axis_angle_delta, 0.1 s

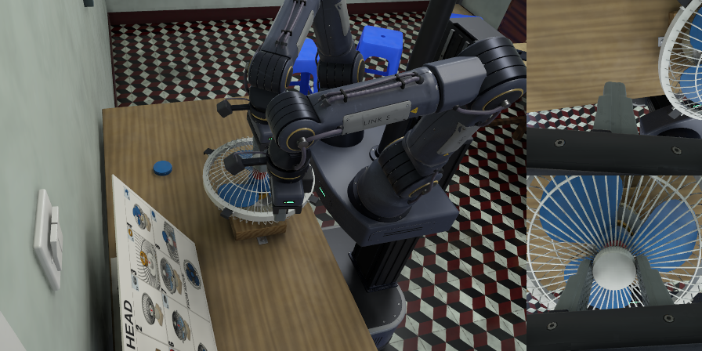R 376 95 1006, 0 0 -100, 1 -100 0, 43. L 401 305 1064, -5 -6 -100, -19 -98 7, 0. Base. Camera 623 794 1678, -25 -67 -70, -96 27 9

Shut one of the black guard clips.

right position: 0.0 0.0 0.0; gripper: 2.2
left position: 2.5 -2.3 -1.1; rotation: -0.37 0.15 -0.92 8.1
base: 0.0 0.0 0.0
